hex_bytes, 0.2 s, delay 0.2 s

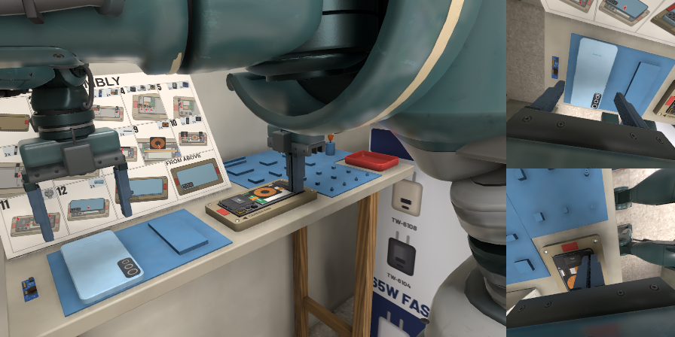R 71 239 608, 0 100 0, 61 0 -79, 3. L -244 197 414, 0 100 0, 80 0 61, 92. Base. Camera 271, -2 31 95, 100 6 0

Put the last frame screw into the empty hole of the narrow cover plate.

800800800800800800D618008008008008008002AF800800800
